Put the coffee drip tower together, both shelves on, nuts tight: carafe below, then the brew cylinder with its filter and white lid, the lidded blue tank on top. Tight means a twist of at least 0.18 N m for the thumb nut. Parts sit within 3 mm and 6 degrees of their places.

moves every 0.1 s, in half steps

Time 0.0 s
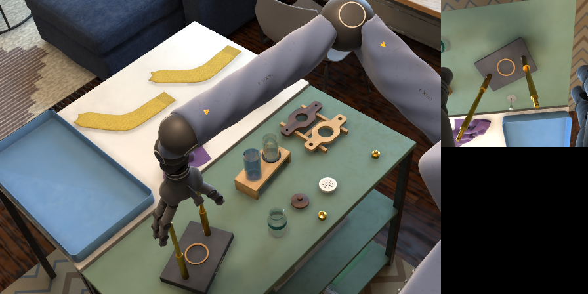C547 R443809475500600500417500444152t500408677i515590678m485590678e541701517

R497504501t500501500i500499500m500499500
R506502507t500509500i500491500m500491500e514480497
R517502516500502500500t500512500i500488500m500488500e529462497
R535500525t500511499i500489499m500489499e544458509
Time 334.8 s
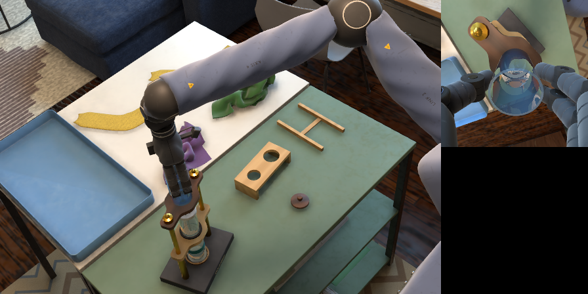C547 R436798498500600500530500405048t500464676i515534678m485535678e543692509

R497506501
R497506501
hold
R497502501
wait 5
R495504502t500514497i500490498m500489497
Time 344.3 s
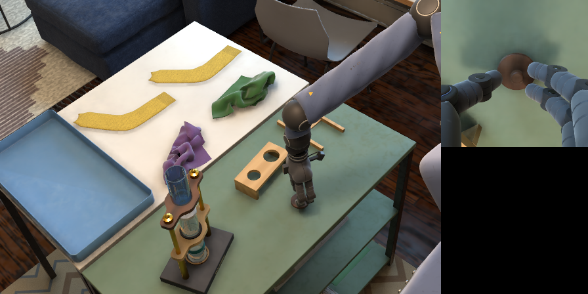C547 R518884546501600500529499404030t500473677i515526678m485526678e604740567

R497512501
R497512501
R497510501
R497510501
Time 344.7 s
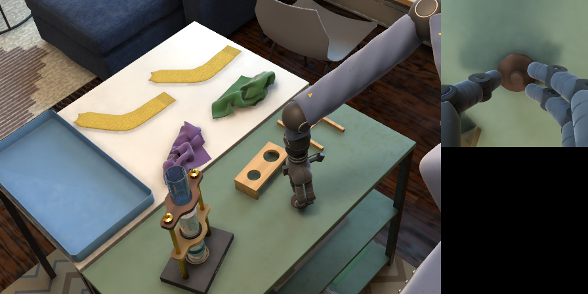C547 R518886546500600500529500404030t500473677i515526678m485526678e604741567

R497510501
R497508501
R499506502
hold
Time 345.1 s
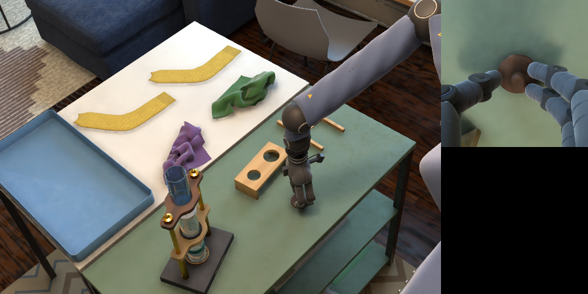C547 R518887546500600500529500404030t500473677i515526678m485526678e604742567

hold
hold
Rt500505500i500496500m500495500
hold
Rt500505500i500496500m500495500
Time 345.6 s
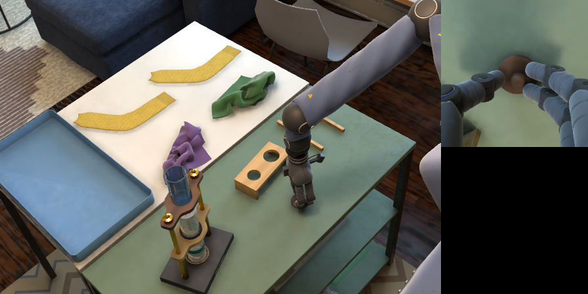C547 R518887546500600500529500404023t500477677i515523678m485522678e604742567

Rt500505500i500496500m500495500
Rt500501500i500496500m500495500
Rt500499500i500496500m500495500
Ri500496501m500499500
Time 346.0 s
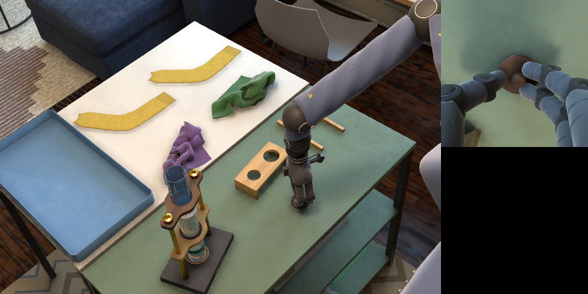C547 R518887546500600500529500404017t500478677i515518678m485517678e604742567

Ri500496501
Ri500495500m500501500
Ri500494500m500501500
Ri500494500
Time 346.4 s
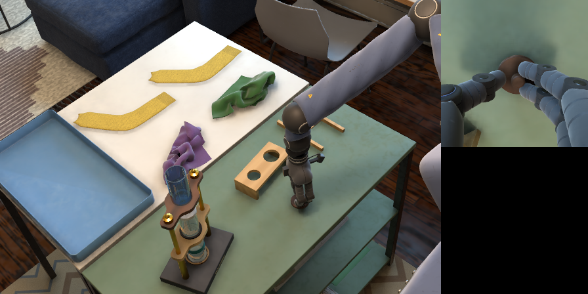C547 R518887546500600500529500404016t500477677i515513679m485518678e604742567

Ri500494500
Rt500501500i500497500m500499500
Rt500504499i500498499m500496499
Rt500505499i500498499
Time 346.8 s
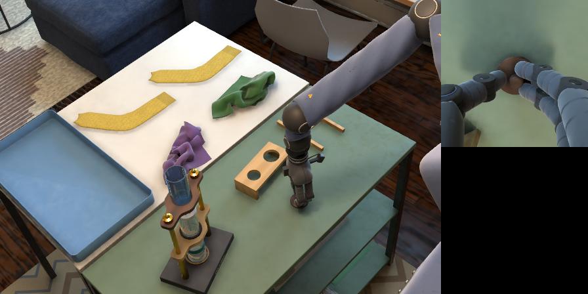C547 R518887546500600500529500404011t500479676i515509678m485516678e604742567

hold
Rt500503499i500498499m500497499
hold
Rm500498500
hold
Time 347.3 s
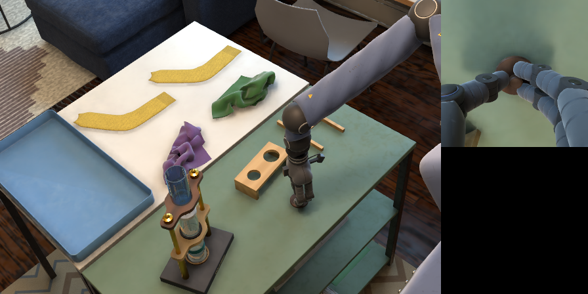C547 R518887546500600500529500404007t500482676i515508677m485515678e604742567

hold
Rt500503499i500498499m500497499
R497500501
R498498499
R498496499
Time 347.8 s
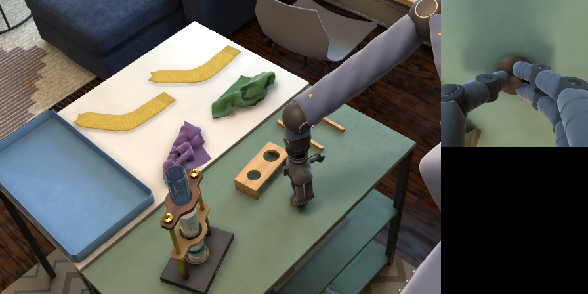C547 R518886546500600500529500404006t500482676i515507677m485514678e604742567

R498492499i500499500e510480497
R497488501e512476496
R496486500
R497486501m500497499
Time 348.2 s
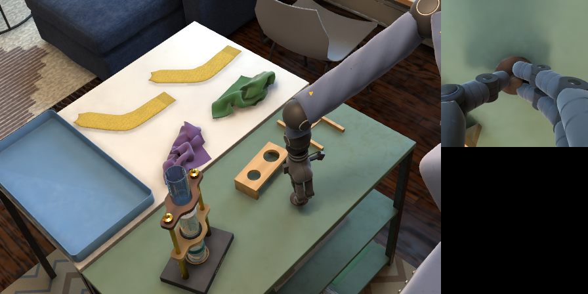C547 R518883546500600500529500404006t500482676i515507677m485514678e604739567

R497484503
R497486501
hold
R496500500
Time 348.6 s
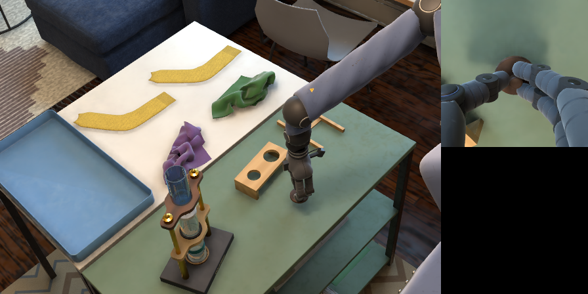C547 R518880546500600500529500404006t500482676i515507677m485514678e605737567

hold
hold
R496490500
R496476500
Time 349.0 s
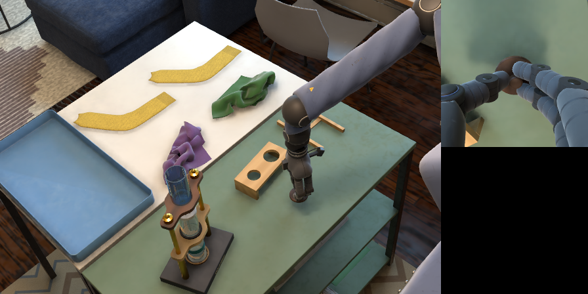C547 R518878546500600500529500404006t500482676i515507677m485514678e605736566

R494462500
R493452497e519456490
R493442495e522448487
R493436495e525446486
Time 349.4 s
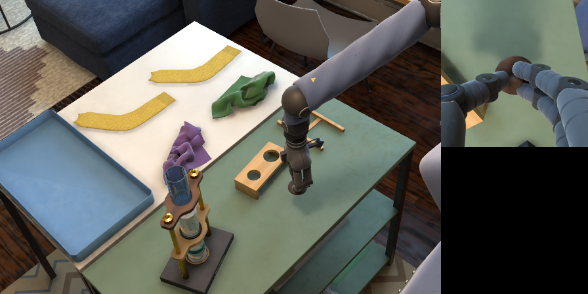C547 R517866545500600500529500404006t500482676i515507677m485514678e607729565

R491434496
R487436495m500496499
R480438490t500503499
R474438490500498500500
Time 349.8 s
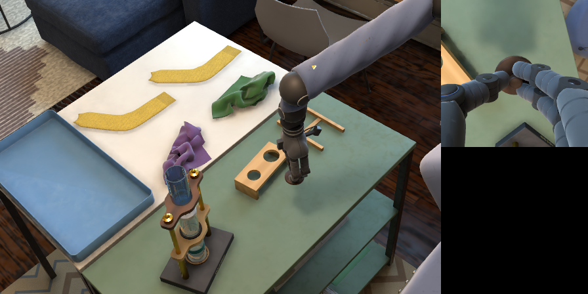C547 R514851543500600500529500404005t500482676i515507677m485514678e609721562

R469440486e500450478
R464442481
R461444478
R461446480
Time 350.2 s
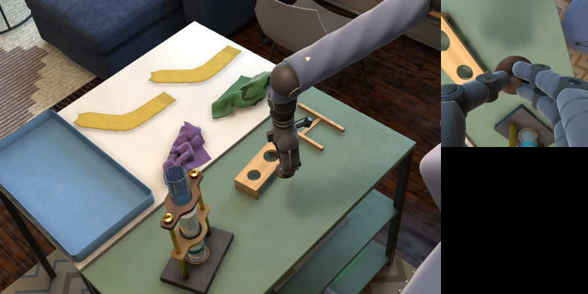C547 R507838539500600500530500405005t500482676i515507677m485514678e605712557

R462448483
R462446483e489456474
R462444483
R462444483
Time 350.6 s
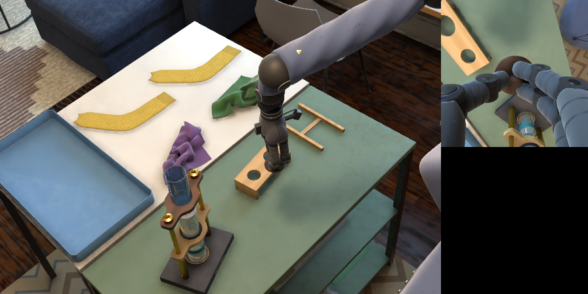C547 R500826535500600500530500405005t500482676i515507677m485514678e600705553

R462444483
R460444482
R460444482e487456469
R461444480
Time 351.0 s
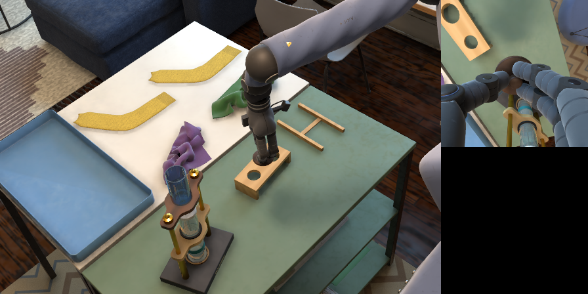C547 R492812531500600500530500405005t500482676i515507677m485514678e595698547

R461446480
R462446483
R464446483
R462446481
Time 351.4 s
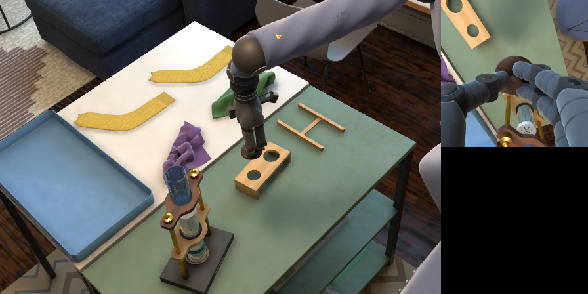C547 R484800526500600500530500405005t500482676i515507677m485514678e590692541

R461446480e488448454
R461444480e488430437
R461442480e490438440
R462442481e491454453
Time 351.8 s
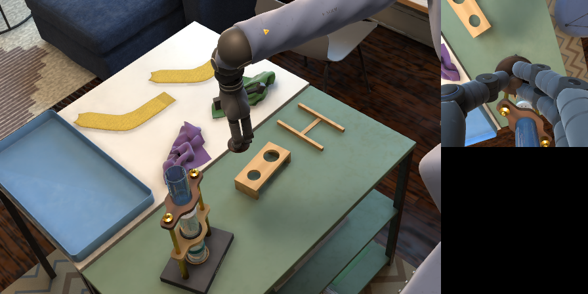C547 R477787522500600500530500405005t500482676i515507677m485514678e584682530

R460446482e488464459
R457448485
R451458478
R445466471
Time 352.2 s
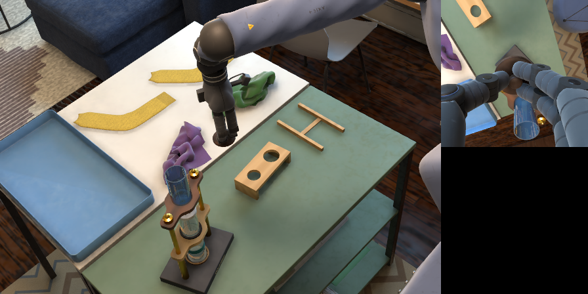C547 R467776517500600500530500405005t500482676i515507677m485514678e577677522

R438480467
R437490464e461476446
R437496464e463470436
R435498463m500495498e462480444
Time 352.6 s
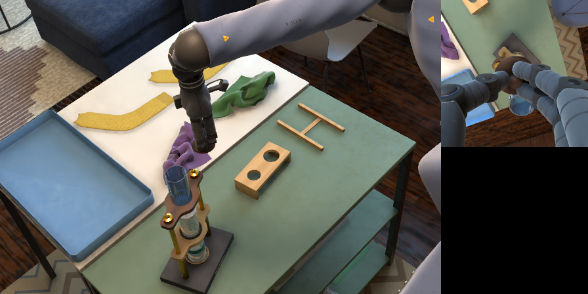C547 R455773509501600500530500405005t500482676i515507677m485514678e566674510

R434502465
R433504469
R434508471
R438514471
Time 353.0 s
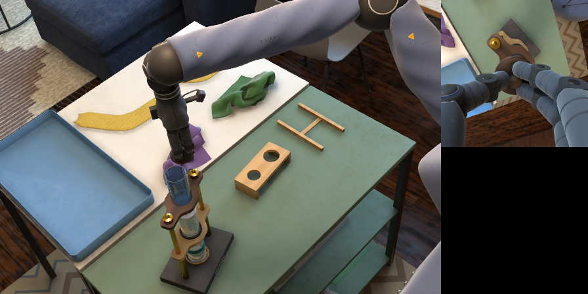C547 R441773502500600500530500405005t500482676i515507677m485513678e553677501

R453526477
R471534486
R487534495
R496528500
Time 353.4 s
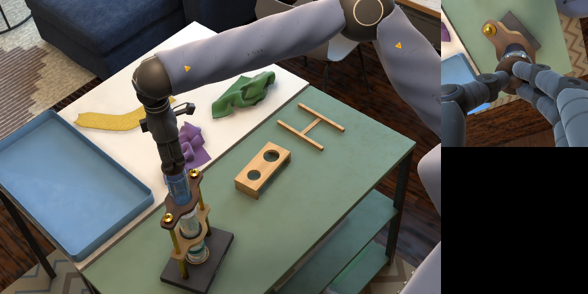C547 R436779499500600500530500405005t500482676i515507677m485513678e546681499

R499516502
R499508502
hold
hold
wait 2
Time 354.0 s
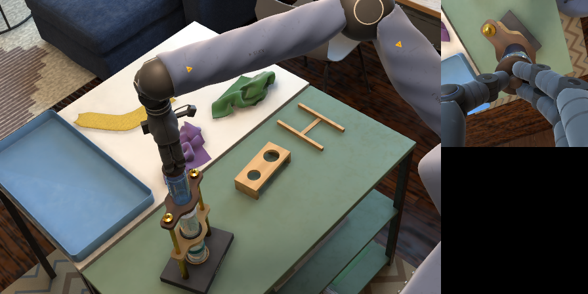C547 R436780499500600500530500405005t500482676i515507677m485513678e547682501

R497504503
hold
R497504503
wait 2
R500508500
R500512500
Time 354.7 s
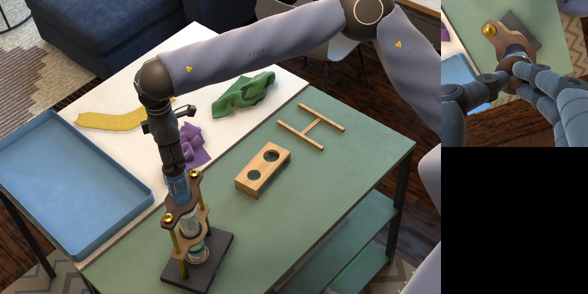C547 R436781499500600500530500405005t500482676i515507677m485513678e547682501

R500514500i500500501m500496498
R498512499
R498510499
R497510501
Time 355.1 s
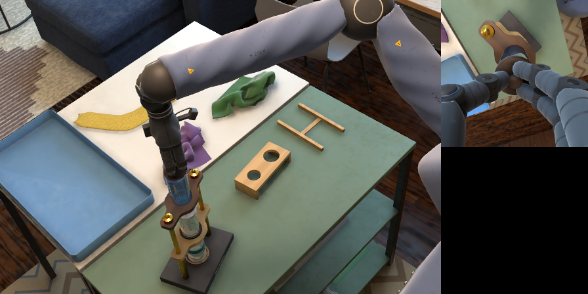C547 R437783498500600500530500405005t500482676i515507678m485513677e547683502

hold
hold
hold
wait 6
R495504502
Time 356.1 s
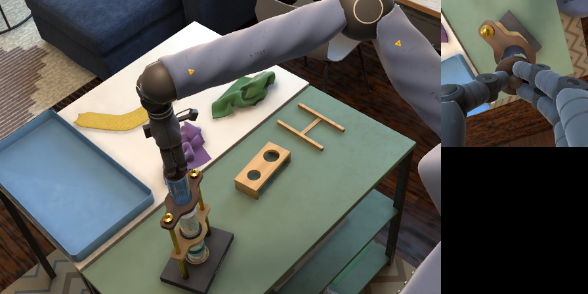C547 R437783499500600500530500405005t500482676i515507678m485513677e547683502

Rt500503500i500499499
R496506500
R497508501
R497508501
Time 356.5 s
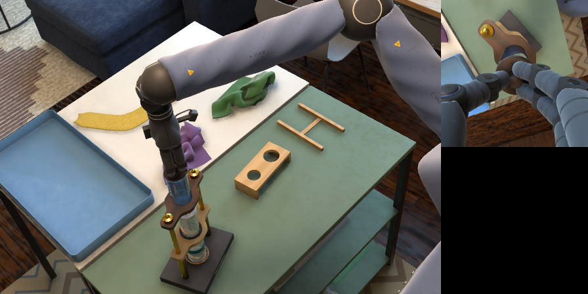C547 R436784499500600500530500405005t500482676i515507677m485513677e546683503

hold
R497506501
R497508501
hold
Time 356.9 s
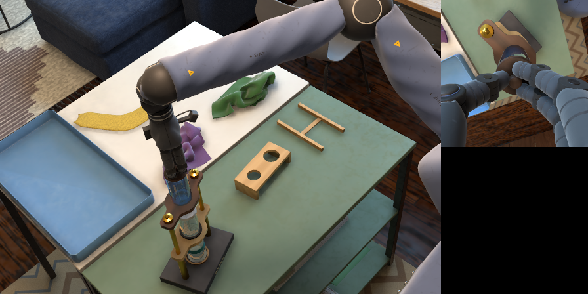C547 R436785498500600500530500405005t500482677i515507677m485513677e546684503

R496508500
R496508500
R497508501
R497504501t500505498i500499500m500496499
hold
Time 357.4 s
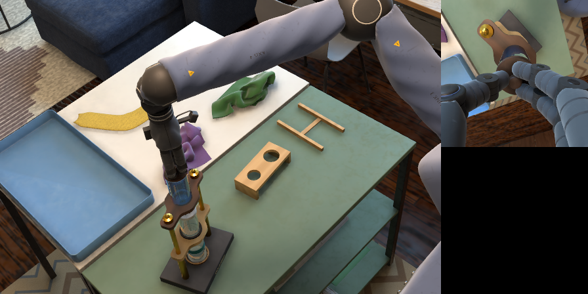C547 R436785498500600500530500405005t500482677i515506677m485513677e546684503

hold
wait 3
Rt500504499
R497502503m500497500
hold
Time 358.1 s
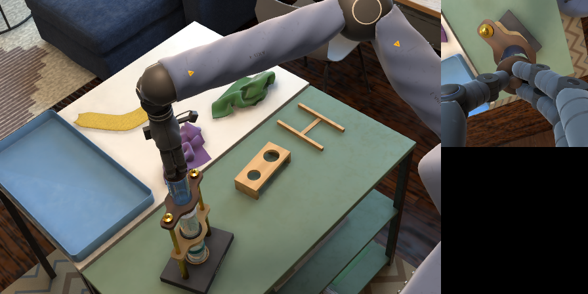C547 R436785498500600500530500405005t500483677i515506677m485513677e546684503

R497504503t500504498
R496504505t500504498m500495498
hold
R496502505
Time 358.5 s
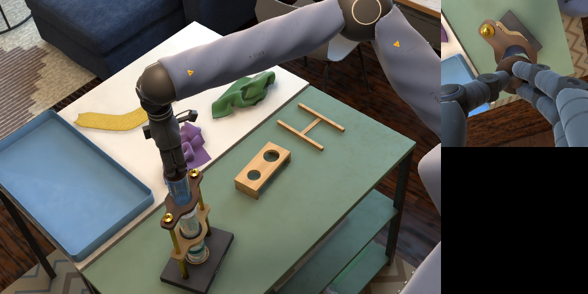C547 R436785499500600500530500405004t500483676i515507678m485513678e546684503

R496504505
R496504505
hold
hold
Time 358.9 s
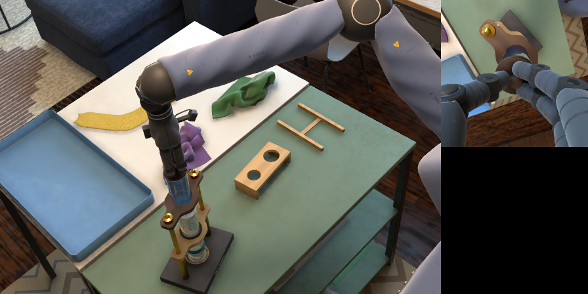C547 R436785499500600500530500405004t500483676i515507678m485513678e546684503

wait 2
R497504501
R498504499
R496506499
hold
R497506501
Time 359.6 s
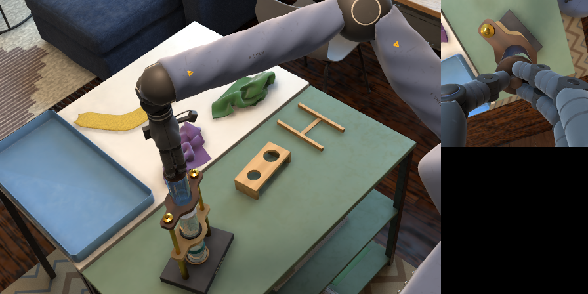C547 R436785499500600500530500405004t500483676i515507678m485513678e546684503

hold
hold
R497506501
hold
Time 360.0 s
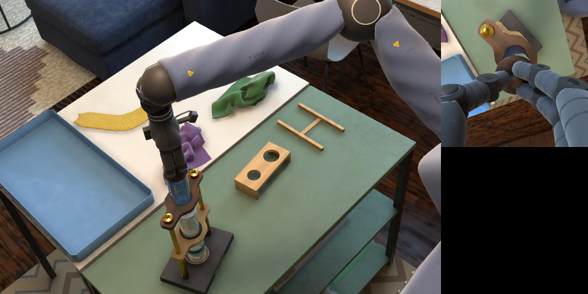C547 R436785499500600500530500405004t500483676i515507678m485513678e546684503

R497506501
hold
R497506501
R497508501
hold
R497504501t500505498i500497499m500495498
hold
Rt500506498
Rm500494498
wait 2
Rt500504499i500499500m500496499
Rt500501500m500499500
Rt500499500i500501500m500501500
Rt500498500i500502500m500502500
Rt500497500i500504500m500503500
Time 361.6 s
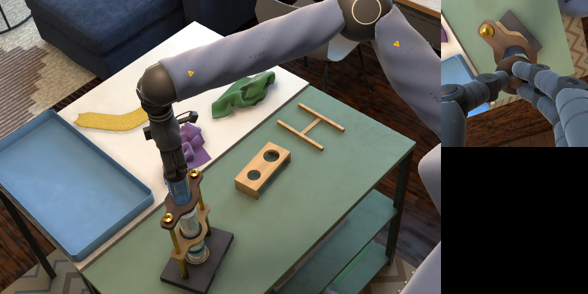C547 R436785499500600500530500405006t500482676i515506678m485515678e546684503

Rt500495500i500505500m500504500
Rt500486500i500522500m500514500
Rt500478500i500524500m500519500
Rt500478499m500517500
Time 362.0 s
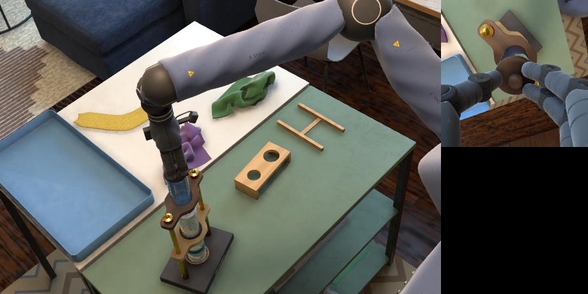C547 R436785499500600500530500405033t500469676i515523678m485525678e546684503

Rt500491500m500513500
Rt500503500m500508500
Rt500507501m500501500
R496502500m500497500
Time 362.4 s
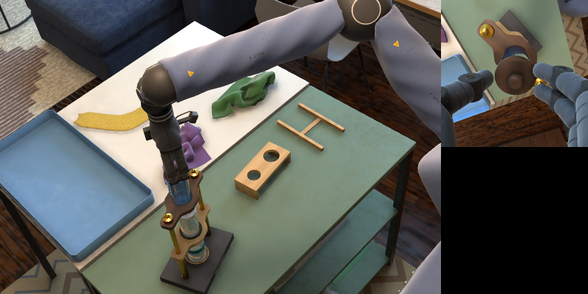C547 R436786499500600500530500405050t500463676i515533678m485538678e546684503

Rt500503500m500495500
R497502503
R497502503t500501500
R497500503
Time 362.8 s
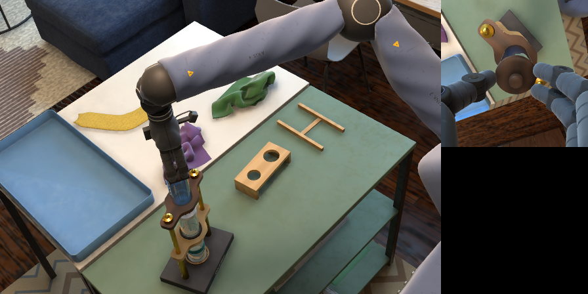C547 R436785499500600500530500405045t500465676i515533678m485533678e546684503

R497498501
R497496501
R497490501
R497484503
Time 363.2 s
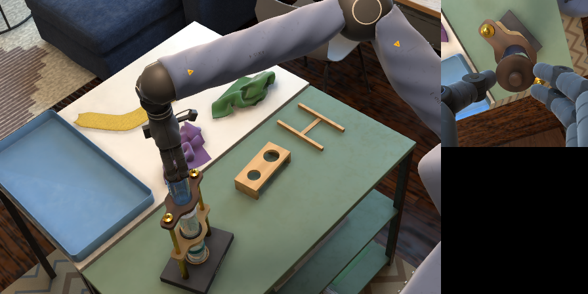C547 R436783499500600500530500405045t500466677i515533678m485533678e546683502

R497474503
R497466501
R498460499
R498460499
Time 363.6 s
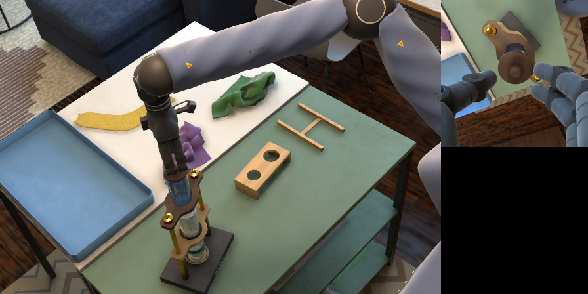C547 R436776499500600500530500405045t500466677i515533678m485533678e547680499

R497466501
R497476503
R495490502
R495498502
